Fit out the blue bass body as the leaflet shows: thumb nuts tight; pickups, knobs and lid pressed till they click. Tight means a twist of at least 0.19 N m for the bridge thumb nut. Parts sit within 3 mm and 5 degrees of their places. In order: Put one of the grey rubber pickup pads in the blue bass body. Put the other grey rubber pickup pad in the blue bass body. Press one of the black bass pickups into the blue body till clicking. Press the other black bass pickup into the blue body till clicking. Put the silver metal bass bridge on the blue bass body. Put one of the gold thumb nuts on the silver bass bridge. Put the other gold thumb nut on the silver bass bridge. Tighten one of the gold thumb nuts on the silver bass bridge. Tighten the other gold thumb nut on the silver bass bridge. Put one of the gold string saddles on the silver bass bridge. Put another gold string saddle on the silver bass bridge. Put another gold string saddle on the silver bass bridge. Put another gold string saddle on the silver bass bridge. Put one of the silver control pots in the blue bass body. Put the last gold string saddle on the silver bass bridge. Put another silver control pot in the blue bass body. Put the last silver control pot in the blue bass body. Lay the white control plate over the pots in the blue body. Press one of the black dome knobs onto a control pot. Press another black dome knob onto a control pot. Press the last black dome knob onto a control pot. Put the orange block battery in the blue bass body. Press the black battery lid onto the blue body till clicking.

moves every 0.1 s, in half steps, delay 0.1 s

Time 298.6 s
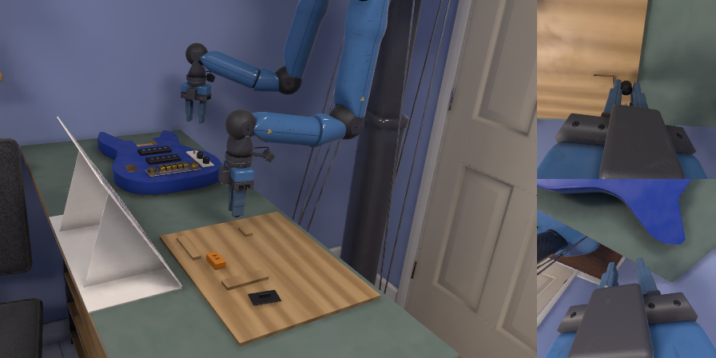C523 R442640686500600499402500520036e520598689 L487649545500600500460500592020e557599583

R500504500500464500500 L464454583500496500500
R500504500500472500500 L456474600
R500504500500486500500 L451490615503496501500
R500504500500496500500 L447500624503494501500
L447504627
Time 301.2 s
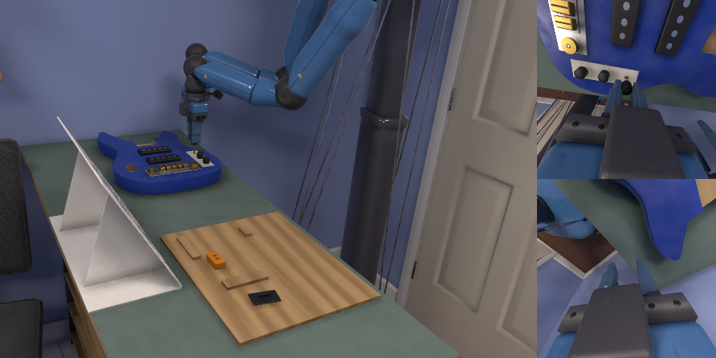C523 R442640686500600500400500495036e520598689 L447642638500600500449500586020e519588604

L502528499
L500522500
L500516500
L500510500
hold
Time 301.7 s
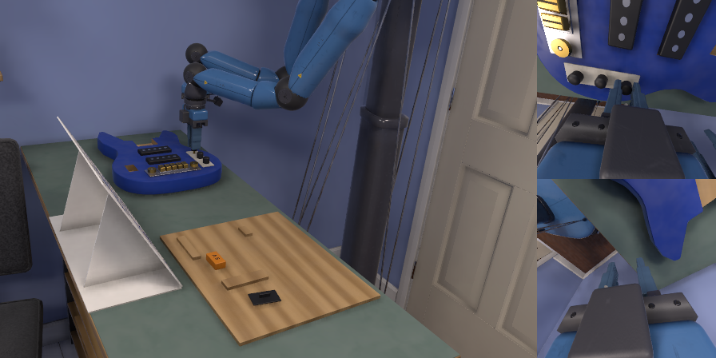C523 R442640686500600500400500495036e520598689 L448647638500600500449500586020e520588603

hold
hold
L500510500
L502518499
L500518500
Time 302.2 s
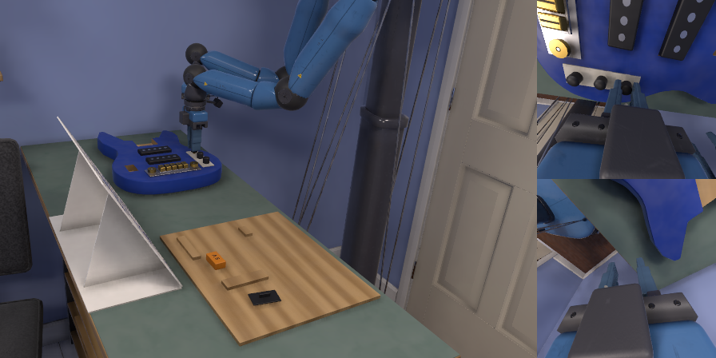C523 R442640686500600500400500495036e520598689 L447648638500600500449500586020e520588603

L500516500
hold
hold
L499510498
L499506498
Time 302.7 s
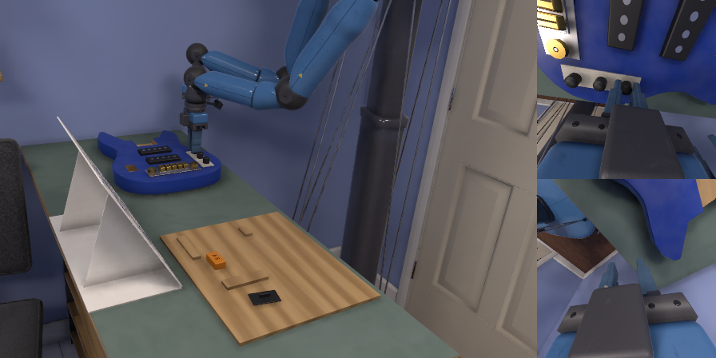C523 R442640686500600500400500495036e520598689 L448649638500600500449500586020e519588603

hold
R500502500
hold
hold
L500504500500500500514
L500504500500500500508
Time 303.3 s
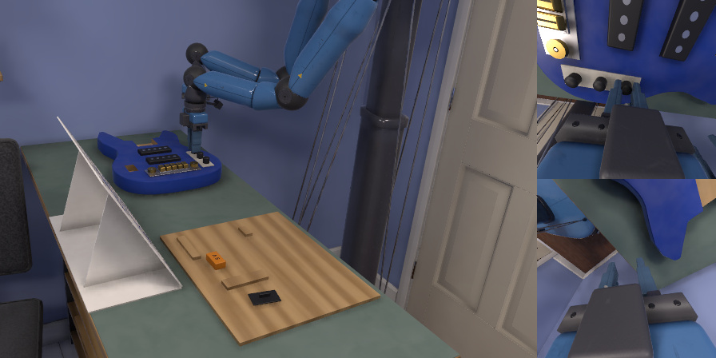C523 R442640686500600500400500495036e520598689 L448649638500600500449500586020e519588603

hold
hold
hold
hold
hold
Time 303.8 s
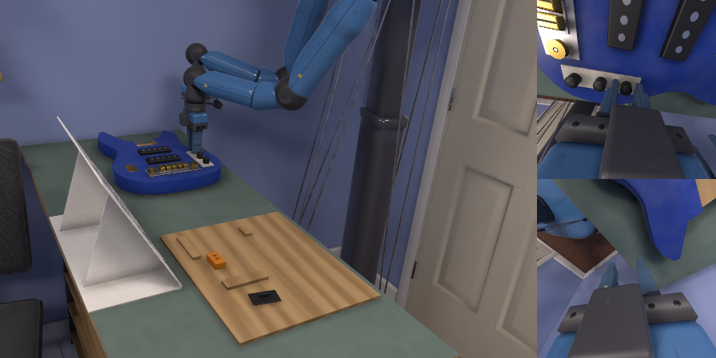C523 R442640686500600500400500495036e520598689 L447649638500600500449500586028e520588603

R499504494 L500496500
R496504486 L501488497
R494504475 L500478496500502500500
R490502464 L498470489500504500500
R485502453 L495470477500508500500
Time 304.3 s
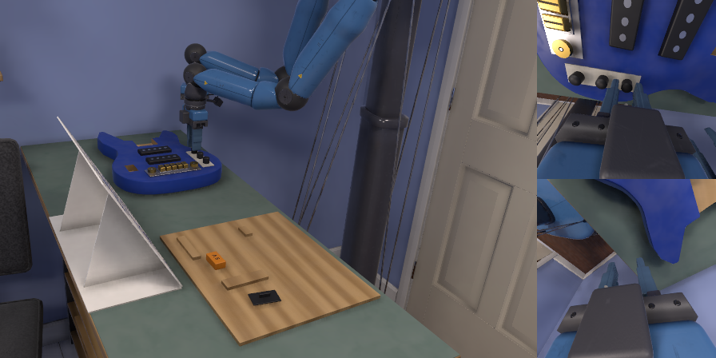C523 R441640683500600500400500495036e519598688 L447646638500600500449500586028e520588603

R484504444 L493478466500514500500
R485504441 L491488454500518500500
R484502444 L490498445499522498488
R486502450 L491504440499524498500
R490504461 L489504441500524500500
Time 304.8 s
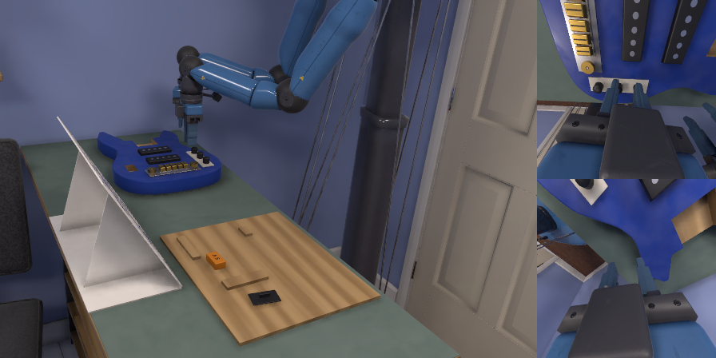C523 R437640668500600500400500495036e514596685 L445640627500600500462500593028e520589599

R494504475 L492504449500522500500
R497504488 L494504459498518501500
R499502494 L495504473498512501500
R499502498 L497502483500506500500
L498502492
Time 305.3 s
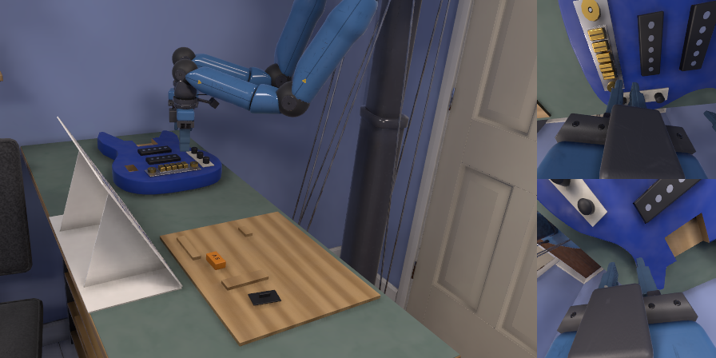C523 R435640662500600500400500495036e511595683 L443640614500600500481500598016e520590594

L499504498
hold
hold
B500501501
B500506507
B500516519
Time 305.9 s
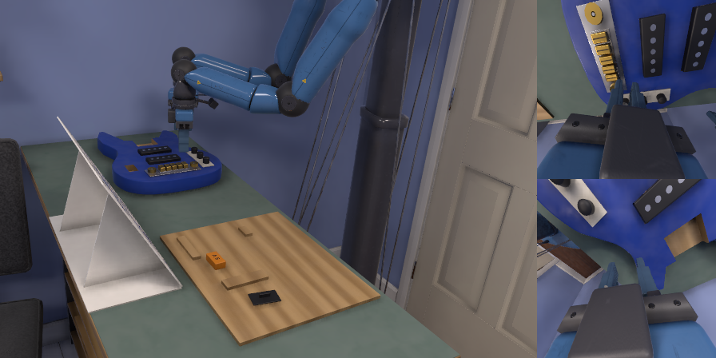C523 R435640662500600500400500494036e511595682 L443640613500600500481500598016e520590594

B499527532
B498537543
B498545553
B497551561
B496554567
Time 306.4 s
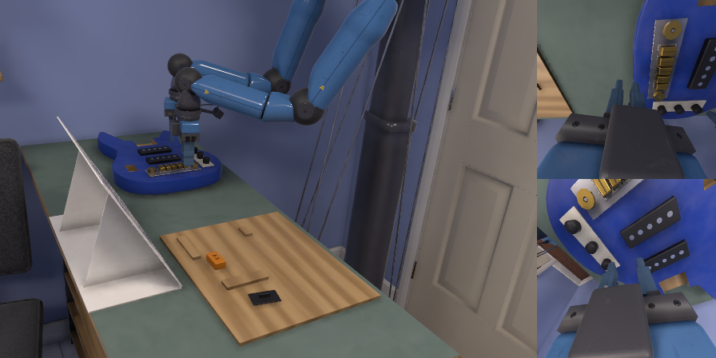C523 R438640628501600499402500481036e510595659 L452640581500600500468500595016e531590572

B496556569
B496555567
B496552564
B497547558
B498540549
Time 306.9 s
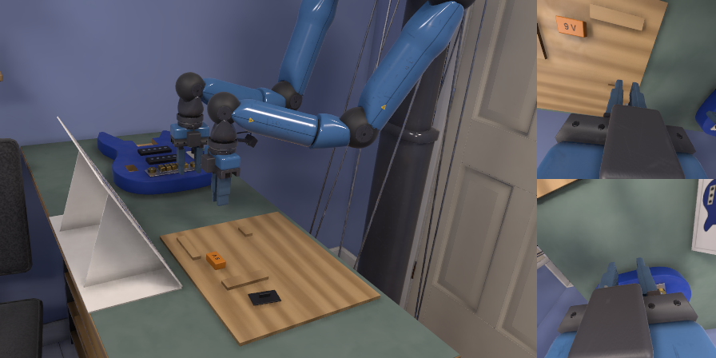C523 R456640566501600500410500457036e518595615 L482640525500600500445500583016e560590537

B499531538
B500521526
B500510513
hold
hold
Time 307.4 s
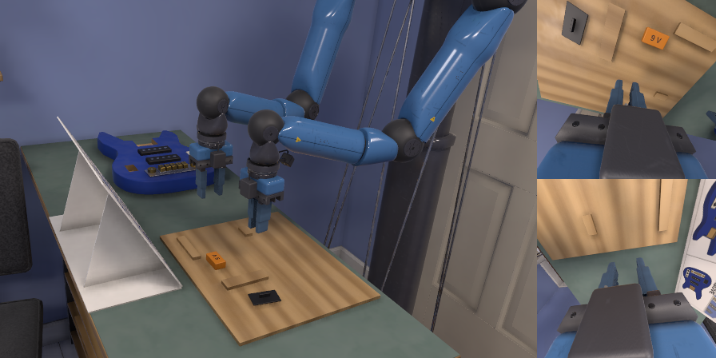C523 R471640537500600500416500445036e526595594 L502640499500600501434499576016e578590522

hold
hold
hold
hold
hold
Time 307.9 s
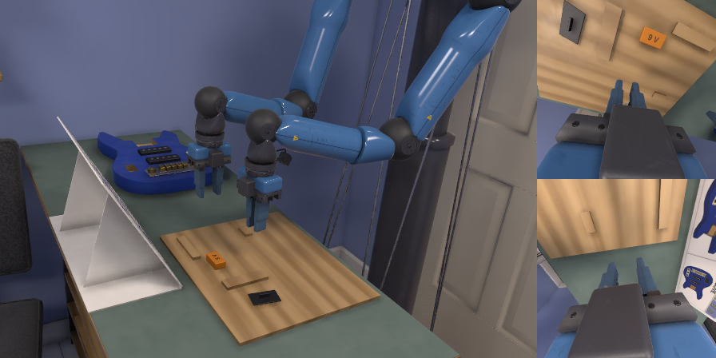C523 R470640538500600500416500445036e526595594 L501640500500600500434500576016e578590522

hold
hold
R501504494 L501502494500502500500
R504504483 L507504484500504500500
R508504467 L513504468500506500500
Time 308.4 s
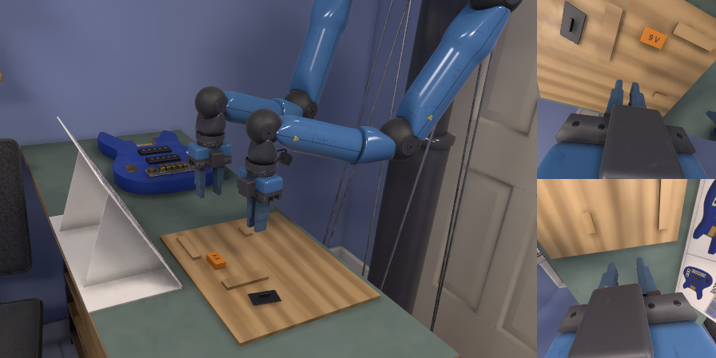C523 R470640538501600500416500446036e525595594 L501640500500600500435500576016e578590522

R511504453 L519504455500510500500
R513502438 L524504440500514500500
R517504424 L528504427500518500500
R520510410 L532504415500520500500
R520518403 L535504408500522500500
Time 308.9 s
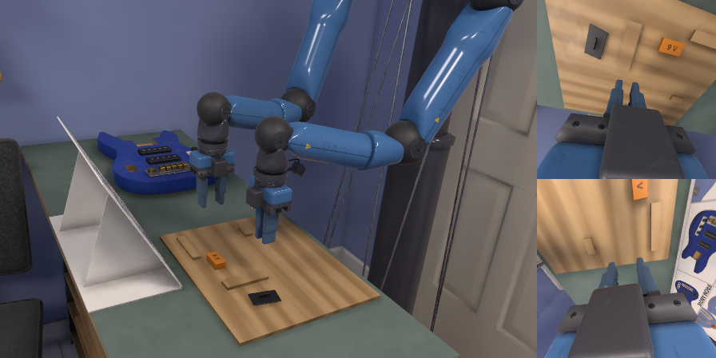C523 R474640523500600500416500445036e522592585 L507640486500600500444500583016e580590517

R521532407 L534504411500522500500
R518546418 L531502420498518501500
R513554438 L527504437497514499500
R509552454498502501500 L520502452499512498500
R505540471 L512502469500508500500
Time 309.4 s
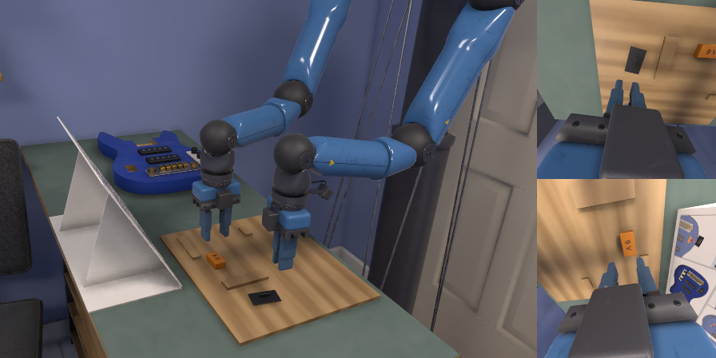C523 R479651499501600501416501446036e518582566 L516640462500600500461500592016e581588507

R504524483 L508502483500504500500
R501514494 L505504492
hold
R500504500
hold
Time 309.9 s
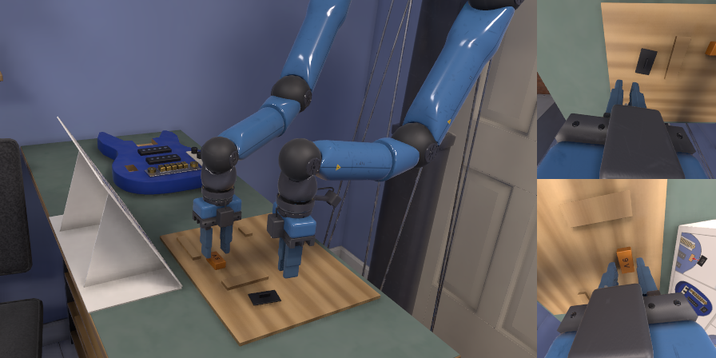C523 R479655496500600500416500446036e517580564 L517640458500600501464499593016e581588506

hold
hold
R502514499
R503522498
R502520499
R500514500
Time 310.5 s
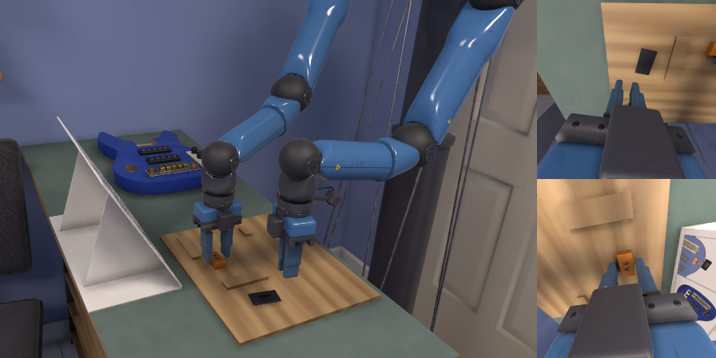C523 R480658495500600500416500446036e517579563 L517640458500600500464500593016e581588506

R500510500
hold
hold
R501502502500500500477
hold
R500504500 L500502500
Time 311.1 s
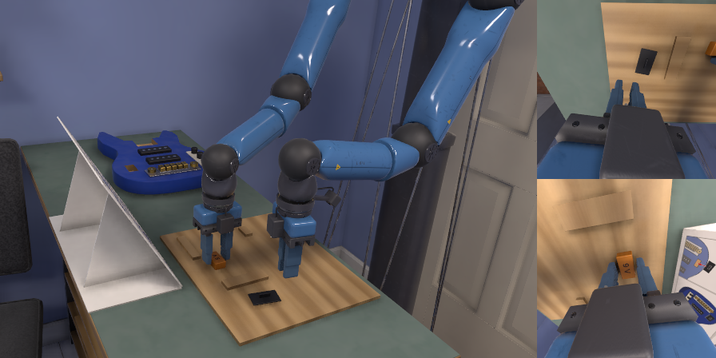C523 R480659495500600500416500446036e517579563 L517640458500600500464500593016e581588506

hold
hold
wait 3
R499492503 L494506506
R497478507 L487512510
R489458516 L480528517500502500500
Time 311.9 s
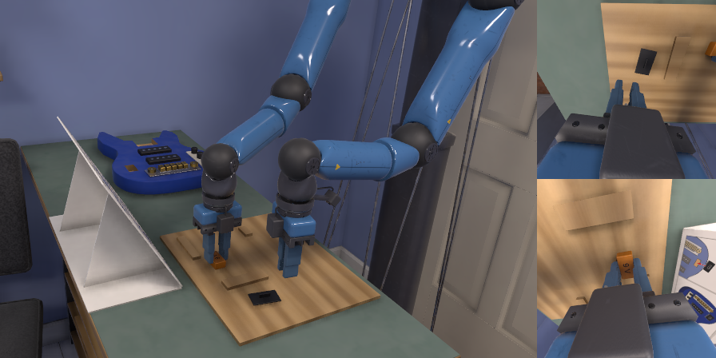C523 R480657496500600500416500446025e517580564 L516640459500600501464499593016e580587506

R481442526 L475544520
R475438536500502500500 L471554522
R474444542 L471558522
R471464541502502499500 L478550518
R474484537502502499500 L482534513
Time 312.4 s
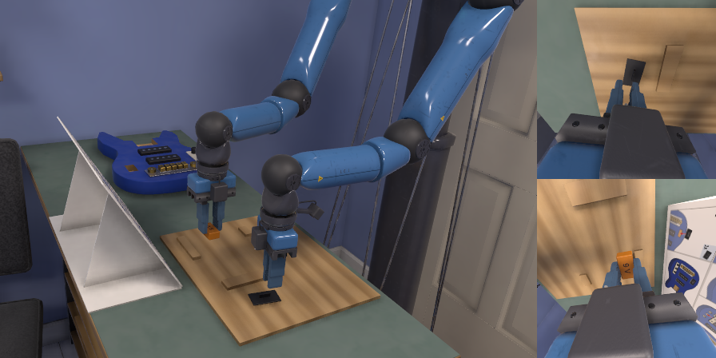C523 R474643503500600499415499447025e518584571 L510652464500600501465500594016e576586507

R480496529 L490516506498502501500
R488502519500502500500
R494502509 L501504502
hold
hold
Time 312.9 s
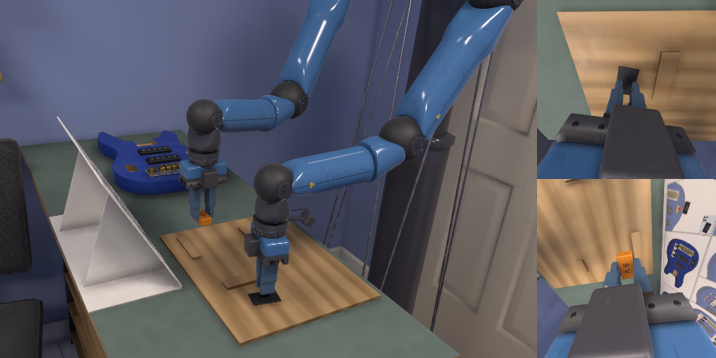C523 R470640510500600500414500448025e516586575 L507656466500600500466500594016e575585507

hold
R500504500
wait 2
L502516499
L502528499
L500526500
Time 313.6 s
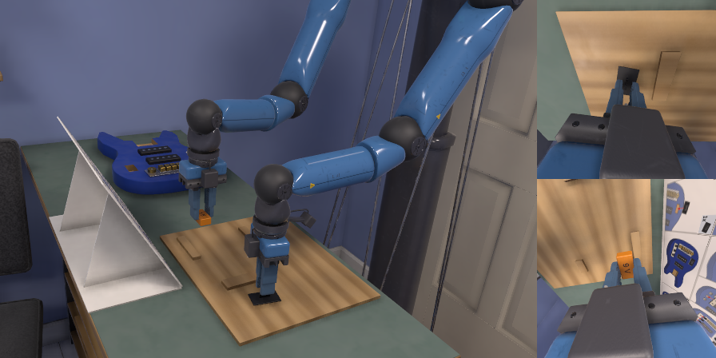C523 R470640510500600500414500448025e516586575 L508657466500600500466500594016e574585507

L500518500
hold
L500504500
hold
L500504500500498500484
hold
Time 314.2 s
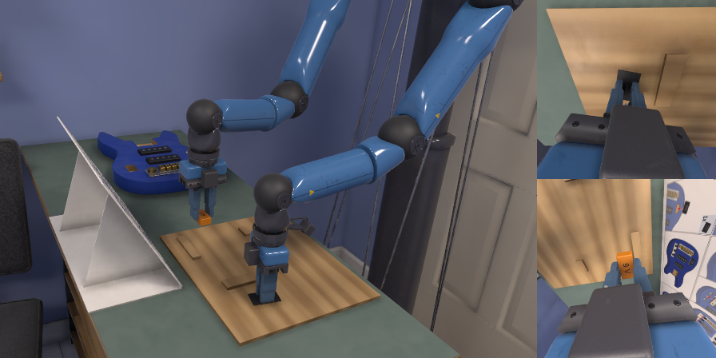C523 R470640510500600500414500448025e516586575 L508661466500600500465500594016e574584507

L500504500500500500500
hold
hold
hold
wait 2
R495502508 L501494502
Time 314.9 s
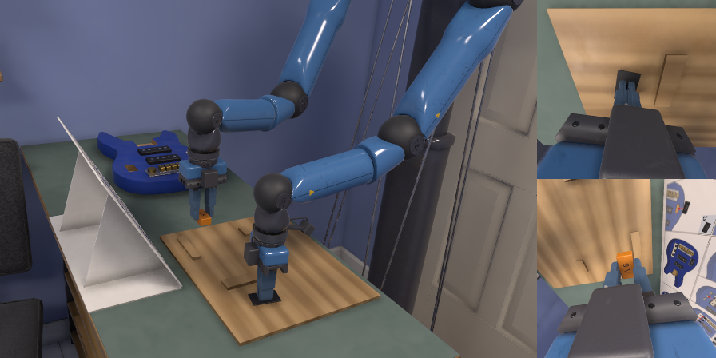C523 R470640510500600500414500448025e516586575 L507661466500600500465500594003e574584507

R489502516 L500482500500504500500
R479504531 L494464501500514500500
R470504547 L489448502500524500500
R459504563 L482438502500540500500
R447502575 L476436503500556500500
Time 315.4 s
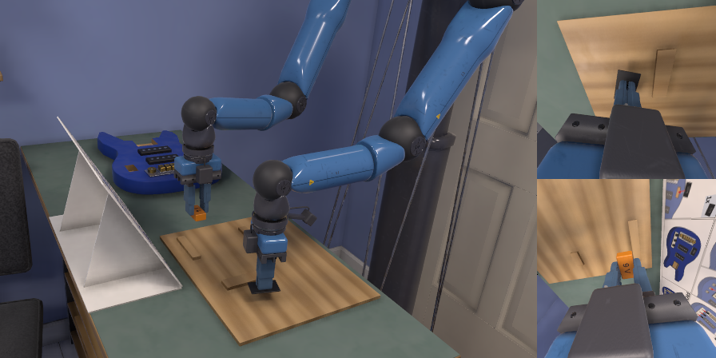C523 R464640518500600499414500448025e515588580 L506650466500600500479500598003e574584507

R438504590 L472450501500564500500
R431504601 L472468501500564500500
R426504604 L475486501502558499500
R425504607 L477498500500550500500
R425502607 L484502501500534500500
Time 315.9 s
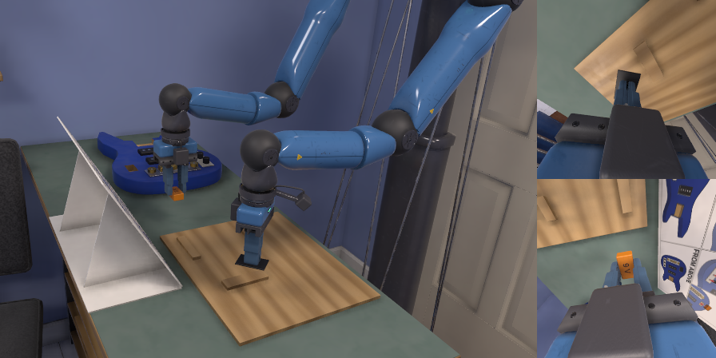C523 R447640541501600499414500448025e511590589 L499640466500600500531500595003e569581506

R427502606 L493502500500520500500
R427504606 L498504501
R427502606 L500504500498502501500
R427502606
R427502603 L500502500
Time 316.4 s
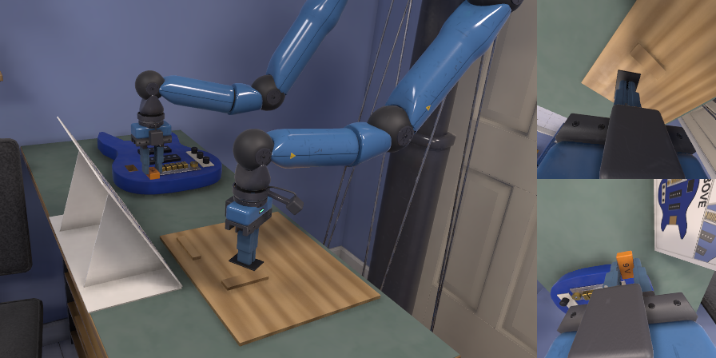C523 R425640574501600499414500448025e499586600 L497640466500600500548500588003e567579505

R436502594503500501500
R444502581
R455502565
R465502550
R476504534
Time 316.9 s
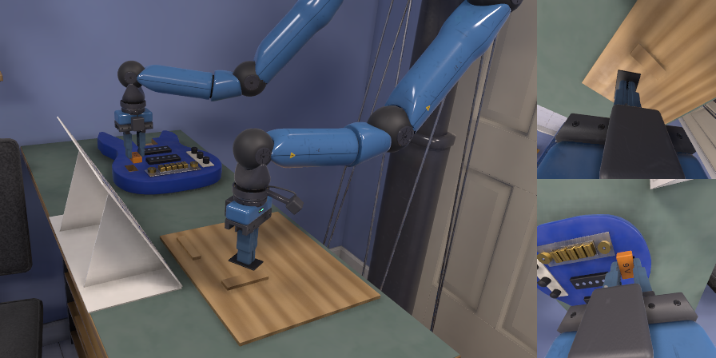C523 R409640597501600500414501448025e487579607 L497640466500600500548500588003e567579505

R485508518
R495510508
R499508503
R500506500
hold
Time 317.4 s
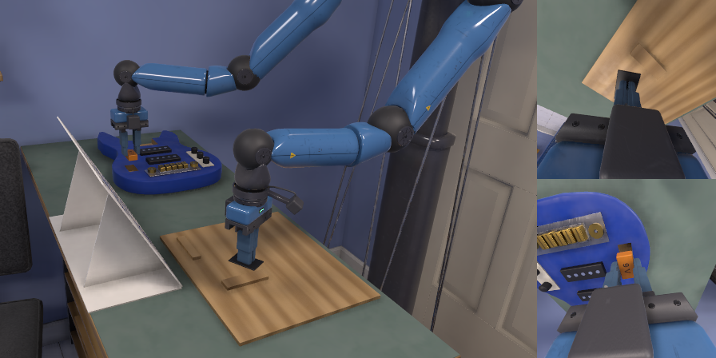C523 R406641601501600500414501448025e486577608 L497640466500600500548500588003e567579505

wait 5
R502504499
hold
R502502499
hold
hold
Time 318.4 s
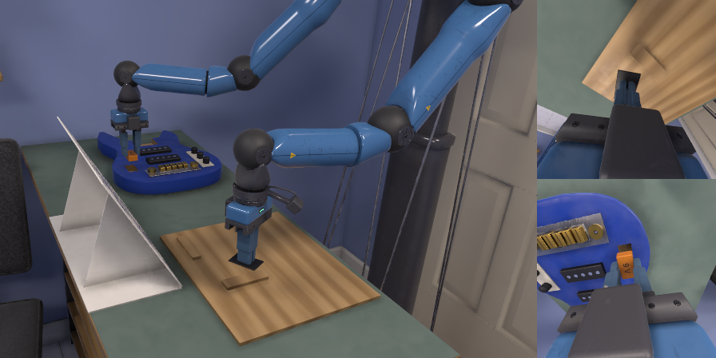C523 R406641600501600500414501448025e486577608 L497640466500600500548500588003e567579505

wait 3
R500518500
R501532502
R503536501
R500532500
R500526500
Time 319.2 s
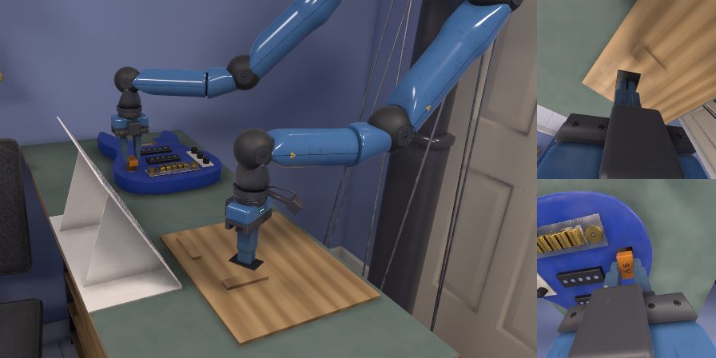C523 R407647601501600500414501448025e485577608 L497640466500600500548500588003e567579505

R500518500
hold
hold
hold
hold
R502508499
